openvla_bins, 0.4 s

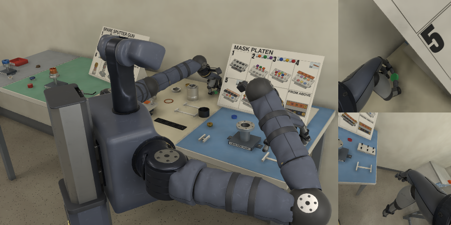R 331 89 1082, 5 89 45, 91 -23 35, 96, tips 15 -12 123, 21 106 124, 4 106 125, -13 107 122, -28 104 102. L 235 -97 1892, 6 89 46, -68 37 -63, 10, tips 18 -29 106, 18 -64 108, 6 -44 67, -10 -40 59, -21 -39 54. Base. Camera 785, -5 -89 -45

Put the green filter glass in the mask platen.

128 128 128 128 128 128 255 128 128 128 128 128 128 128 128 128 128 128 128 128 128 128 119 96 109 128 128 128 0 128 128 128 128 129 127 128 128 127 127 127 127 128 128 127 128 128 128
